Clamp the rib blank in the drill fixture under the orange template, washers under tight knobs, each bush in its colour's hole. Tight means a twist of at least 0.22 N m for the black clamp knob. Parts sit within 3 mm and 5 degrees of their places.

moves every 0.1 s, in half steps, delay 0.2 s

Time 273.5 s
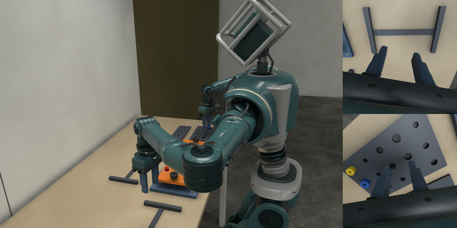C520 R547659627500600500436500423033e618584631 L478638450500600501445500417047e514581383

R565514587500520500500
R555522575500516500500
R536536551500510500500
R520536526500506500500
R508520509
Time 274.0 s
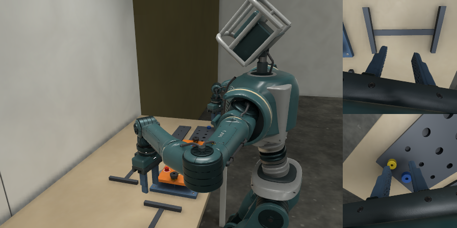C520 R563663649500600499425500434033e630582627 L478638450500600501445500417047e514581383

hold
R500500500
hold
R498506501
R498516501
R500524500
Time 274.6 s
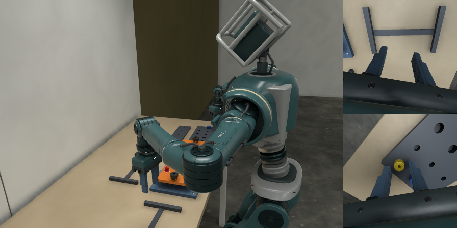C520 R565667651500600499424500435033e630582627 L478638450500600501445500417047e514581384

R501526502
R501520502
hold
hold
hold
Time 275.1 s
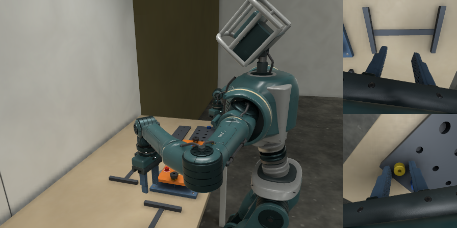C520 R565672651500600499424500435033e628583628 L478638450500600501445500417047e514581384

R500500500500500500475
hold
hold
hold
hold
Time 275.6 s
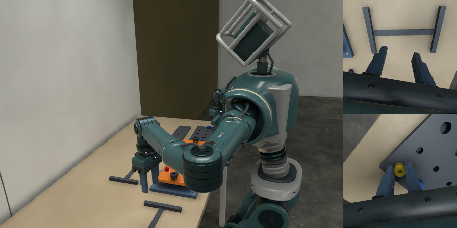C520 R565673651500600499424500435019e628583628 L478638450500600501445500417047e514581384

hold
R500494500
R500484500
R500470500
R499458498
R491458477500496500500
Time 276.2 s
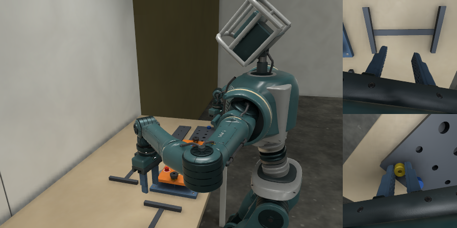C520 R565671651500600499424500435019e628583627 L478638450500600501445500417047e514581384

R476472435502488499500
R464482405502482499500
R459486394500480500500
R460486391498480501500
R460488391499480498500
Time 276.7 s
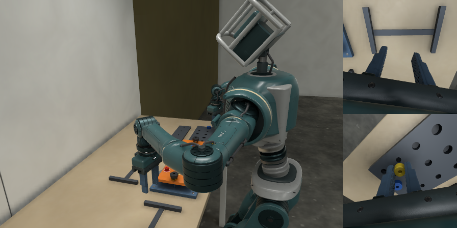C520 R560663637500600501430501429019e630582627 L478638450500600501445500417047e514581384

R461488393499480498500e452506516 Le500502500
R459486394500480500500
R460484396500480500500
R462488395499480498500
R459488394500480500500
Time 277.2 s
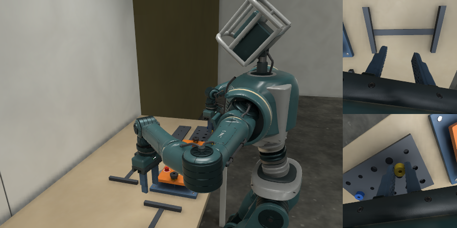C520 R549659609500600501444501417019e620583630 L478638450500600501445500417047e514582384

R459488394500480500500e396512507
R460486396499482498500e387508501
R460486396497482499500e381504490
R466498409498482501500e396512484
R475520433500486500500
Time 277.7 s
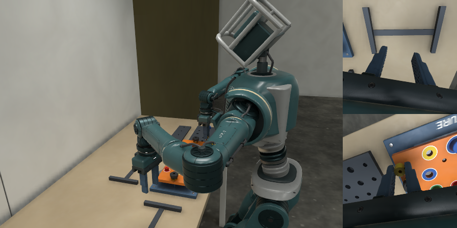C520 R539655581501600501459501409019e595587632 L478638450500600500445500417047e514582384

R486526464
R495516487498498501500
hold
R500500500
hold
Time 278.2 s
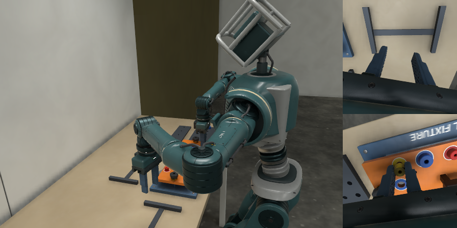C520 R534659568500600500467500406019e577590629 L478638450500600500445500417047e514582384

R500502500
R498504501
R498506501
R498510501
R500514500
R500518500
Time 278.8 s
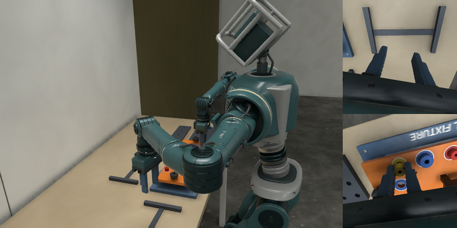C520 R534659569500600500467500406019e578591629 L478638450500600501445500417047e514582384

R502516499
hold
R500502500
hold
hold
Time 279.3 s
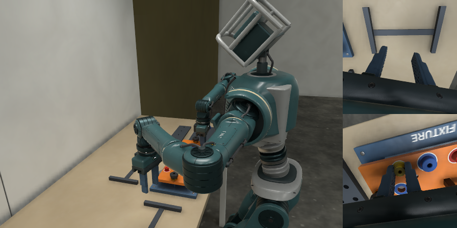C520 R534663569500600500467500406019e578592628 L478638450500600501445500417047e514582384

R500500500500500500515
R500500500500500500514
hold
hold
R500488500
R500466500
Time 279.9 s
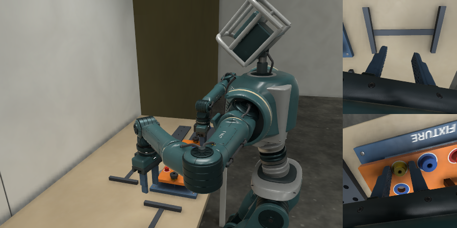C520 R534663569500600500467500406033e578592628 L478638450500600501445500417047e514582383

R506460522500504500500
R515476561500510500500
R522496594500514500500
R525506610500516500500
R526508612500516500500
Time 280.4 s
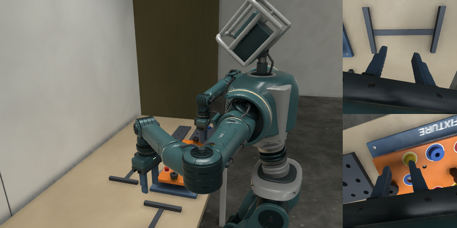C520 R536657577500600500462500407033e584589631 L478638450500600501445500417047e514582383

R526508612500516500500
R526508612500516500500
R526508612500518500500
R526508612500518500500
R523508611501516502500
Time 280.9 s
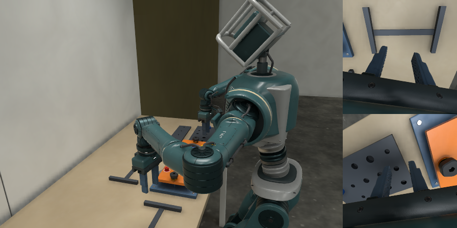C520 R542659607500600499449500414033e609586632 L478638450500600501445500417047e514582383

R524508613501516502500
R524508613502516499500
R524508613502516499500
R526508612500516500500
R521516596501516502500e498494504
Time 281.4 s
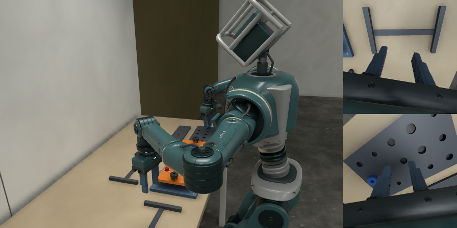C520 R549661636500600500437500422033e620584630 L478638450500600501445500417047e514582383

R514532568501512502500
R506532538
R504520514
hold
hold
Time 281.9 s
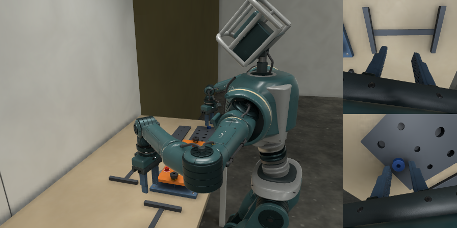C520 R553667655500600499430500429033e619584630 L478638450500600501445500417047e514582383

hold
hold
R500512500
R501522502
R501528502
R500524500
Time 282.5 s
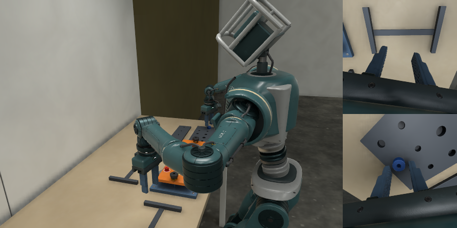C520 R553668655500600500430500429033e619584630 L478638450500600501445500417047e514582384

R500516500
hold
hold
hold
R500500500500500500478
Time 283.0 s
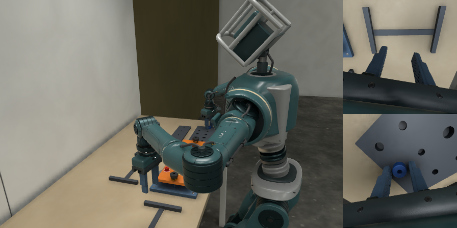C520 R553673655500600500430500428033e617585631 L478638450500600501445500417047e514582384

hold
hold
hold
R500494500
R500484500
R500470500
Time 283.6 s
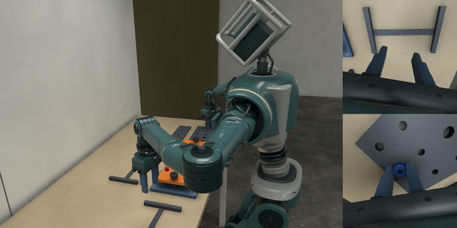C520 R553673655500600500430500429023e617585631 L478638450500600501445500417047e514582384

R500458500
R492456479499502498500
R478464441499506498500
R468474412501508497500
R462476402500508500500
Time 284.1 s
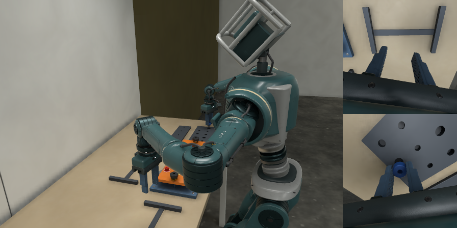C520 R553665654500600500430500429023e620584630 L478638450500600501445500417047e514582384

R462476402500508500500
R464478403499510498500
R463478404499510498500
R463476404498510501500
R464476403498508501500e451498507
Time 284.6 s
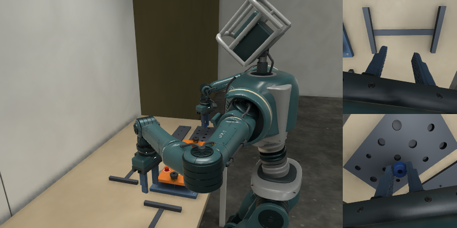C520 R543658629501600501424501435023e616584631 L478638450500600500445500417047e514582384

R463478404500508500500e440496507
R463478404499508498500e429500504
R463478404499510498500e422502501
R463478404500510500500e415498496
R463478404500510500500
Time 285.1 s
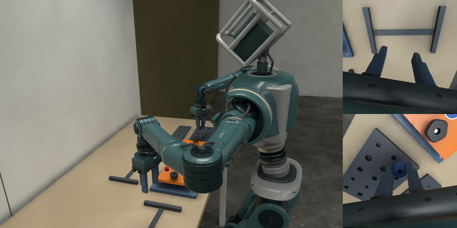C520 R533652604500600500419500441023e602584633 L478638450500600500445500417047e514582384

R465490407500508500500
R467514415500508500500
R475540436
R485558467498504501500
R497552490498502501500
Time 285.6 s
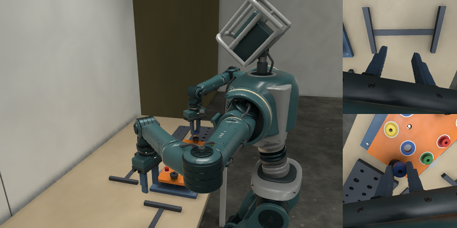C520 R524650579500600501415501448023e579585630 L478638450500600500445500417047e514582384

R500528500
R500506500
hold
hold
hold
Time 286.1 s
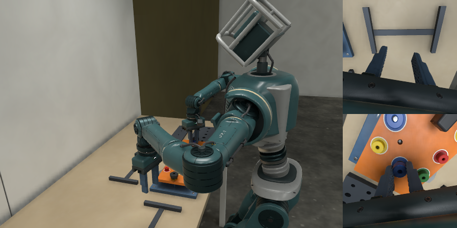C520 R522659575500600500414500449023e574590628 L478638450500600501445500417047e514582384

R499502503
R498504501
R498508501
R500510500
R500514500
R500518500
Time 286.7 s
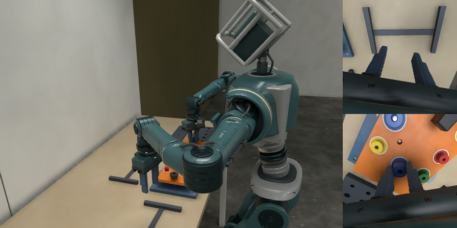C520 R522660575500600500414500449023e574590628 L478638450500600501445500417047e514582384

R500514500
hold
hold
hold
R500500500500500500514
R500500500500500500512
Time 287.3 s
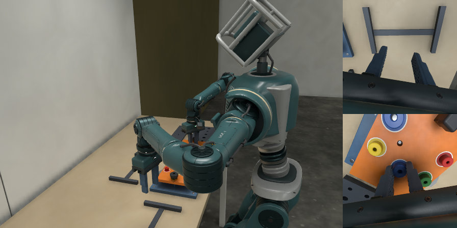C520 R522663575500600500414500449023e574592627 L478638450500600501445500417047e514582384

hold
hold
R500486500
R500460500
R504434507
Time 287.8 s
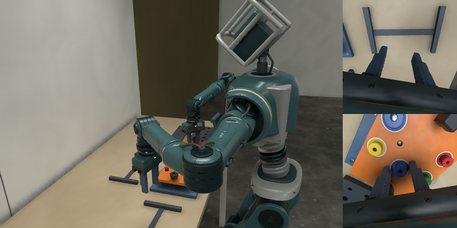C520 R522663575500600500414500449035e574592627 L478638450500600501445500417047e514582384

R508420518
R515418538e538458513
R520428555e556458516
R526438568
R529444574
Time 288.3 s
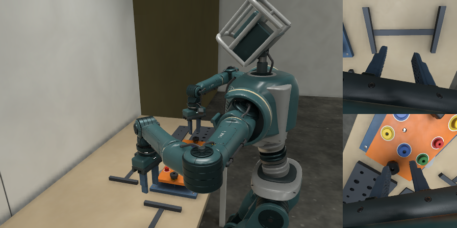C520 R524645581500600500414500449035e579584630 L478638450500600501445500417047e514582384

R526450568
R521460557
R513474539
R506488518500500500500
hold
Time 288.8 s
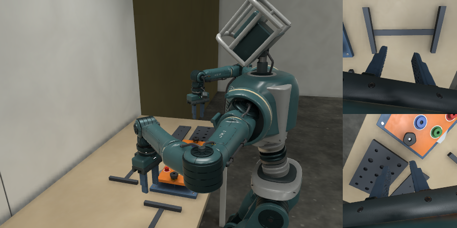C520 R530632598500600500414500450035e596578633 L478638450500600501445500417047e514582384

R500500500
hold
hold
hold
hold
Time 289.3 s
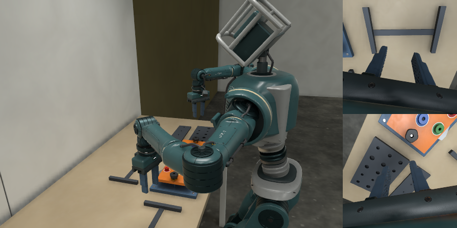C520 R531631599500600500414500449035e598578633 L478638450500600501445500417047e514582384

hold
hold
hold
hold
hold
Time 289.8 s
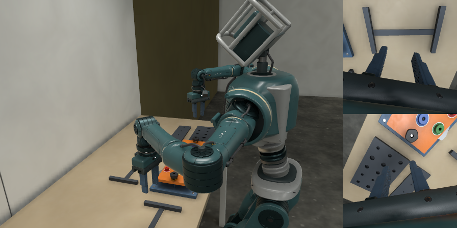C520 R531631599500600500414500449035e598578633 L478638450500600501445500417047e514582384

done
